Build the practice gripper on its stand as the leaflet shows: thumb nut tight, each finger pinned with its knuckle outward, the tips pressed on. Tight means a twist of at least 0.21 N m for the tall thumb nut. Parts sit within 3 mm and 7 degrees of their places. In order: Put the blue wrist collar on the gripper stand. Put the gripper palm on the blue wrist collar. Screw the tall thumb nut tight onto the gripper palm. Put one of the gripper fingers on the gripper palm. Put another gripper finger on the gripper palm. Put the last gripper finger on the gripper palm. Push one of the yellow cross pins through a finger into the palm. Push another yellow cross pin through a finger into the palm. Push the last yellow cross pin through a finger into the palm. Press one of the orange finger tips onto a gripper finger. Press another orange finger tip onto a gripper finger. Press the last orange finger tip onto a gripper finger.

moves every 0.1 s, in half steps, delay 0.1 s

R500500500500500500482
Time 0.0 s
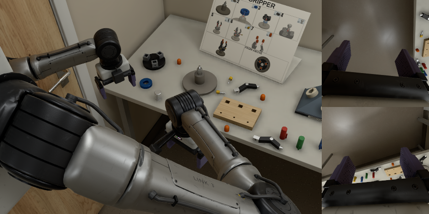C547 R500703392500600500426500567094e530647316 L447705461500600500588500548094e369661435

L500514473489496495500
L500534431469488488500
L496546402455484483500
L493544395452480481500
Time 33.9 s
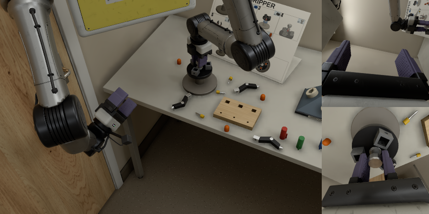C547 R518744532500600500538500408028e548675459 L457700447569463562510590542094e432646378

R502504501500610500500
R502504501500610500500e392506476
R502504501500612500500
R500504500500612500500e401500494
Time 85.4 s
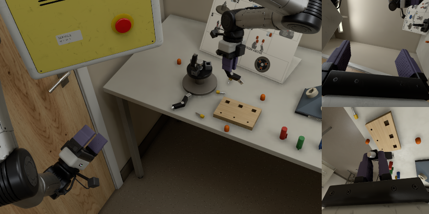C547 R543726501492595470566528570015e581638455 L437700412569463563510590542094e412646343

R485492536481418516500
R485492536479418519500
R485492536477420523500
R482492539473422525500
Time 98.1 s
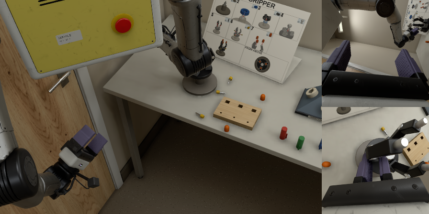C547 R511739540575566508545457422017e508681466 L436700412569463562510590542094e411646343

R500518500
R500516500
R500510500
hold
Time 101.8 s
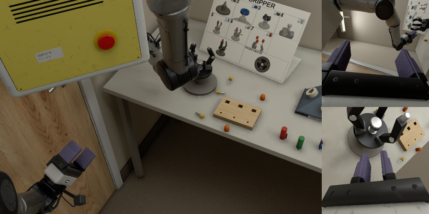C547 R496737526575566508545457422024e496681453 L429700399569463562510590542094e404646330

R500522500e500522500 L500522500e500522500
R500538500e500536500 L500538500e500538500
R500548500e499542502 L500548500e499546504
R500552500e498542503 L500552500e498550506
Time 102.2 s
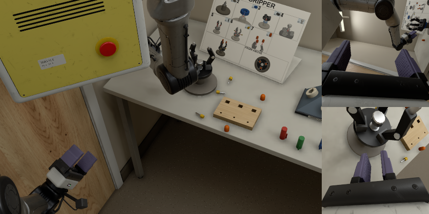C547 R496743526575566508545457422024e496685453 L429706399569463562510590542094e404651330

R500548500e499540502 L500548500e498546503
R500540500e500542500 L500540500e500542500
R500538500e500542500 L500540500e501540498
R500536500e501542498 L500536500e501538498
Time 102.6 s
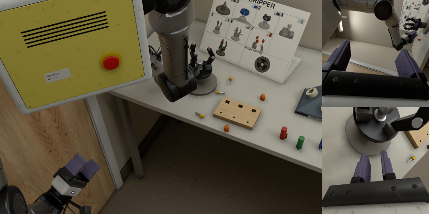C547 R496753526575566508545457422024e496694453 L429716399569463562510590542094e404661331

R500526500e502540497 L500526500e502530494
hold
hold
hold
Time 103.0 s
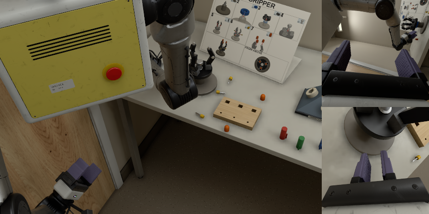C547 R496757526575566507545457422024e496702452 L429720399569463562510590542094e404667330

hold
hold
R515484472480482511500
R533468443462464522500
R546474427454454527500
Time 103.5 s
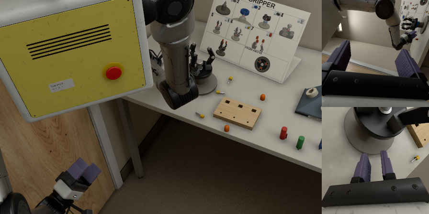C547 R498755522571570508554453431024e503702445 L429721399569463562510590542094e404667330

R541488431455448529500
R534496438455442532500e600478445
R535500439458438532500e604470453
R537504438463436532500e602462457
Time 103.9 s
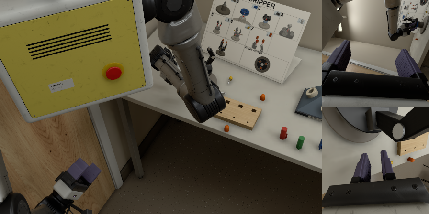C547 R505752509553585506582451469024e518699435 L429721399569463562510590542094e404667330

R534508438467434533500e602454459
R531512439471434534500
R534516438476432534500
R535522437481432533500
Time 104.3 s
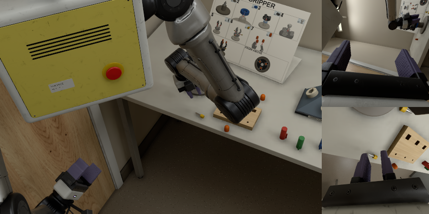C547 R512753496529596504593471522024e540690426 L429721399569463562510590542094e404667330

R534530438485438531500
R528538446490448527500
R522540462495460521500
R512526479499478512500
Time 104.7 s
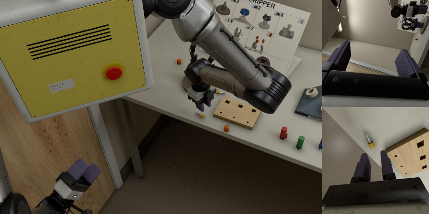C547 R520761482503600500574497567024e559675423 L429721399569463562510590542094e404667330

hold
hold
R500500500
R500504500500498500500
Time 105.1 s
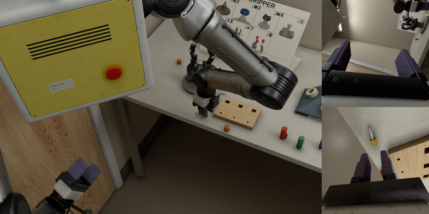C547 R521763481500600500570500572024e560674423 L429721399569463562510590542094e404667330

R499518502498492499500
R499534504498486499500
R500536503499490502500
R500530500
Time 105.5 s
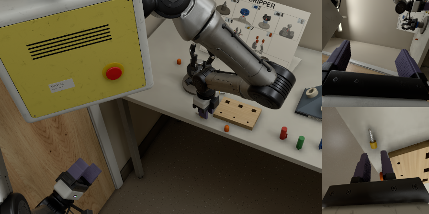C547 R521768481500600500565500576024e558676425 L429721399569463562510590542094e404667330

R500526497
R500524500
R500514500
hold
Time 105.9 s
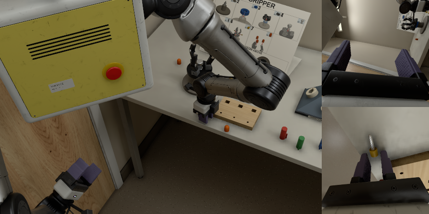C547 R521773481500600500565501576024e556678426 L429721399569463562510590542094e404667330

hold
R500500500500500500476
hold
hold
hold
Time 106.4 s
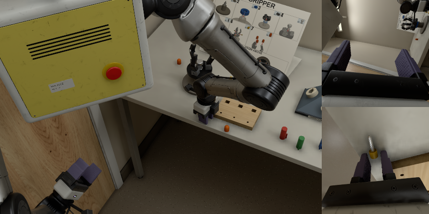C547 R521773481500600500565501576021e556678426 L429721399569463562510590542094e404667330

hold
hold
hold
hold
R500478500
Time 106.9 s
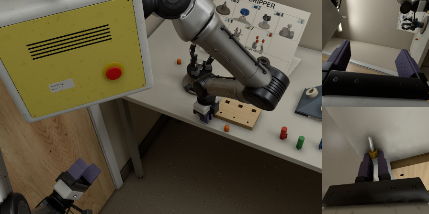C547 R521773481500600500565501576012e556678426 L429721399569463562510590542094e404667330

R499456502502502501500
R492448511509520519500
R482450522515540538500
R476460527517552549500 L500500500
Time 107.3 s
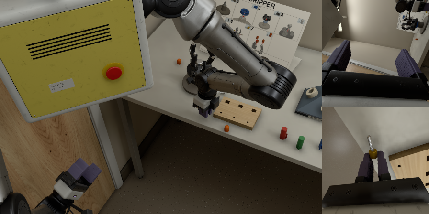C547 R519763483487599506575506566012e560674421 L429721399569463562510590542094e404667330

R474468530515554555500e494494457
R474474530510552559500e493498468
R475476532506550561500e494502481
R477478533501546564500e485510487
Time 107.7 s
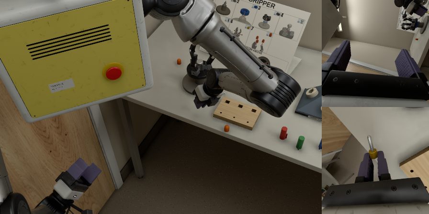C547 R513757490453585526586537535012e559673414 L429721399569463562510590542094e404667330

R474478533497544567500e467526484
R473480532493540569500e447540482
R473482532490536569500
R473480535488532572500
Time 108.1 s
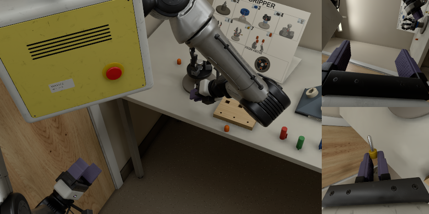C547 R508753497427556541563577508012e549680411 L429721399569463562510590542094e404667330

R471480538485526573500
R471482541486518566500
R478486541486512554500
R495492538491506533500
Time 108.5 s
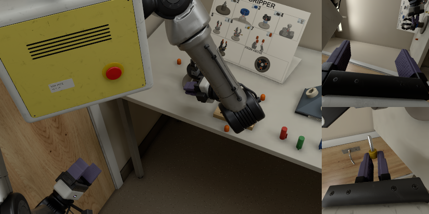C547 R502749505415521549520598492012e537690418 L429721399569463563510590542094e404667330

R508498530
R510500517
hold
hold
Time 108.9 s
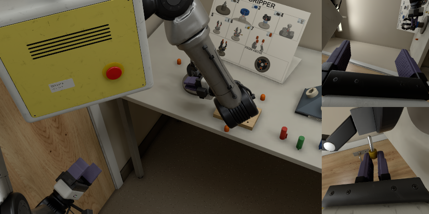C547 R504749510415518549515598491012e536691422 L429721399569463562510590542094e404667330

hold
R502500504
R504502508
R507500510
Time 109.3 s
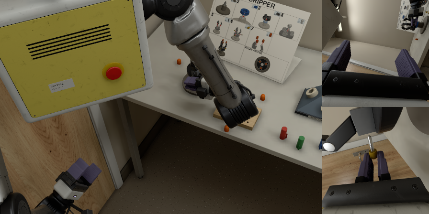C547 R504749510415518549515598491012e536691423 L429721399569463562510590542094e404667330

R506500512
R506500512
R505500511
R506500509
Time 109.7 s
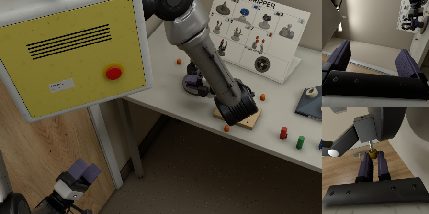C547 R505749512414517549515598491012e537691425 L429721398569463563510590542094e404667330

hold
hold
hold
hold
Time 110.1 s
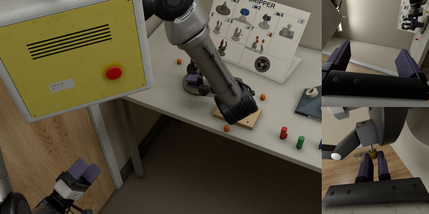C547 R505749513415518549515598491012e537691425 L429721399569463562510590542094e404667330

hold
R504500505
R507500510
R510500514
R508500516500502500500
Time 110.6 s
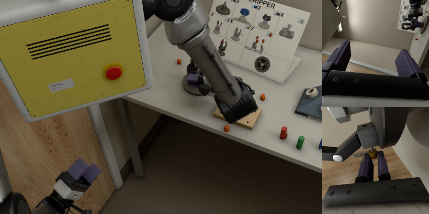C547 R506749515415518549515598491012e537692427 L429721399569463562510590542094e404667330

R507502515
R506502512
hold
hold
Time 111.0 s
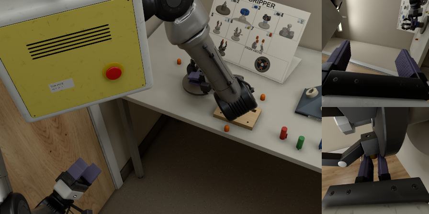C547 R508749517415517549515599491012e537692429 L429721399569463562510590542094e404667330

hold
R500502503498500499510
R500502503498500499508
hold
hold
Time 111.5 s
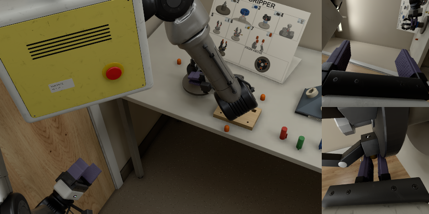C547 R508749517415518549515598491013e537692430 L429721399569463562510590542094e404667330

hold
hold
hold
hold
R512496486
